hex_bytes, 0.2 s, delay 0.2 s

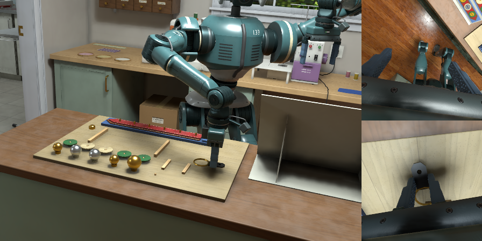R 139 538 1083, 0 100 0, -19 0 -98, 25. L 512 259 1380, 0 100 0, -97 0 -23, 110. Base. Camera 581, 2 35 94, 100 -6 0

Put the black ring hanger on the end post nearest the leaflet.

7F27157B98137FD4D5FFF800800800800800800000800800800
